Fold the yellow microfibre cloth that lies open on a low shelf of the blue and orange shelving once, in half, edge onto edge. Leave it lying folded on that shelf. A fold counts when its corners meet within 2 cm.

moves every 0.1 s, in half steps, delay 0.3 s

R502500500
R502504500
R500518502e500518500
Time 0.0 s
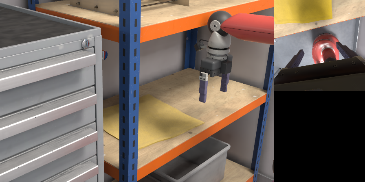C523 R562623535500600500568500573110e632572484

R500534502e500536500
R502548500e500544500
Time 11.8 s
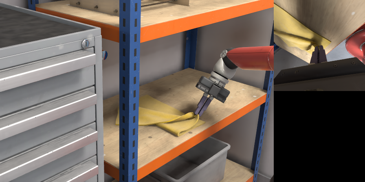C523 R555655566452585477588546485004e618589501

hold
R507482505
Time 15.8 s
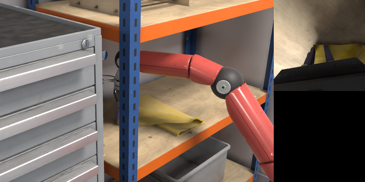C523 R485662563490599498483500598030e570608526

hold
R502500500500500500490
R502502502500500500490
R501502504500500500490
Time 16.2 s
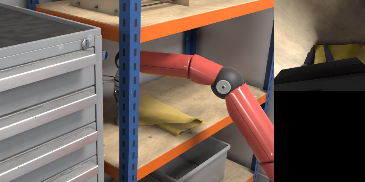C523 R485662563490599498483500598030e570608526

R499502506500500500493
R499502508500500500492
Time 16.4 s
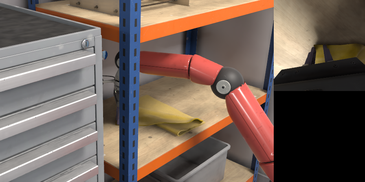C523 R485662563490599498483500598020e570608526

R500502508
R501504506
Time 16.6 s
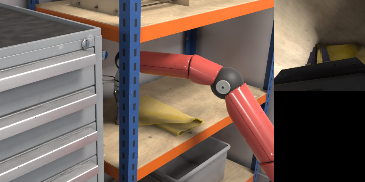C523 R485663563490599498483500598013e570608527

R500504508
R500502508
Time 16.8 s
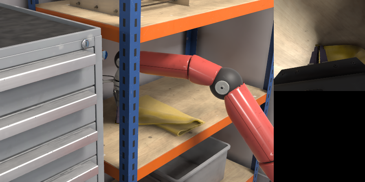C523 R485663564490599498483500598006e569609527

hold
hold
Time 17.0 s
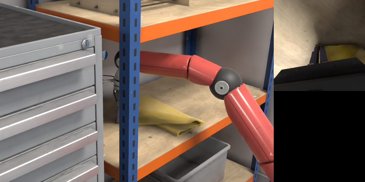C523 R485663564490599498483500598006e569609527

hold
R510486514497502504500
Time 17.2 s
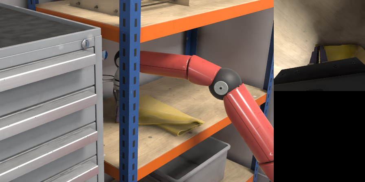C523 R485663565490599498483500598006e569610528

R517472530494504509500
R524454543491508515495
R527440550491510517500
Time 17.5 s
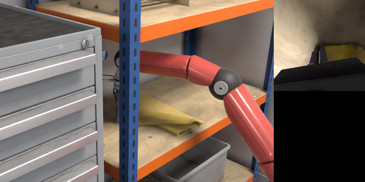C523 R485662565490599498483500598006e569610528

R530436557490514519500
R529442561492518519500
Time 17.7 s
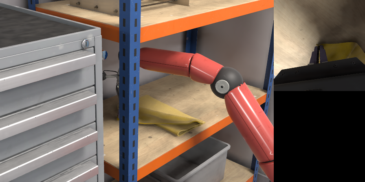C523 R487659569486599495485502599006e570609529

R530448567492522521500
R531456571490526522500
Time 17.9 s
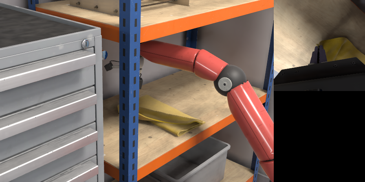C523 R490652575479598493489505599004e574608532

R532474575488528522500
R530490575488526522500
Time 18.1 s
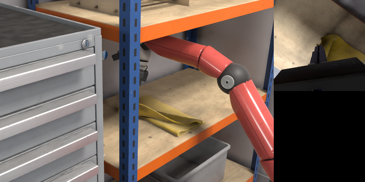C523 R493646582472596492495507600004e577608534

R526502564490522519500
R520506547493516515500
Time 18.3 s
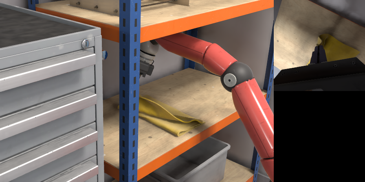C523 R496642590463593491505511599004e580608537

R512504523497510507500
R505500507
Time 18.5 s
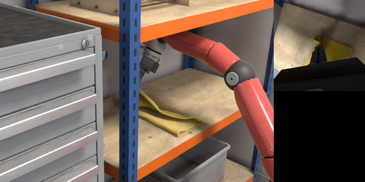C523 R499642598456589491513517598004e583608541

hold
hold
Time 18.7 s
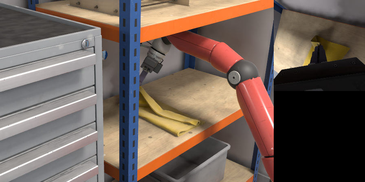C523 R501643602451587491517519597004e586608543

hold
hold
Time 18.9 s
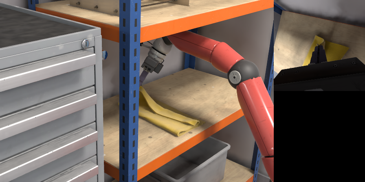C523 R501643602451587492518519596004e586608543

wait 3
R515504519492510500500
R527512542488520500500
R530532555490516500500
R525548552496508499500
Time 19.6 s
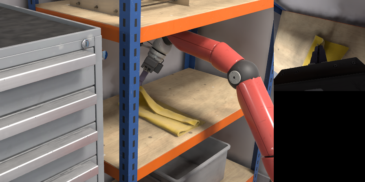C523 R501643602451587492518519597004e586608543

R518552546498504500500
R510542532
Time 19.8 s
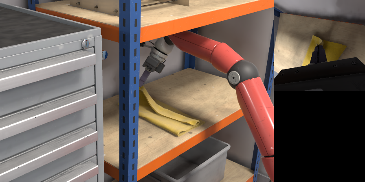C523 R503644607451587491524524594004e587609545

R507524518
hold
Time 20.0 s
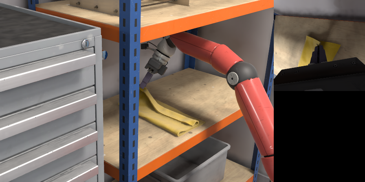C523 R506650612451586491527525593004e587611549

hold
hold
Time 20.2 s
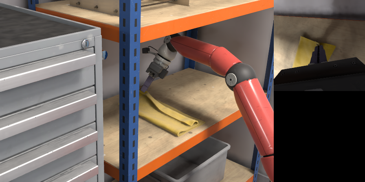C523 R507655616450586490528526592004e587613551

R500498500500500500526
hold
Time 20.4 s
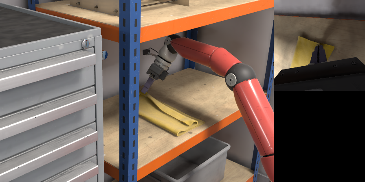C523 R507656617450586491528526592004e587613551

hold
hold
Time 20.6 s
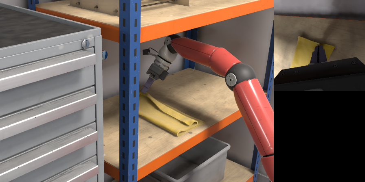C523 R507656617450586491528526593004e587613551

hold
R507484503
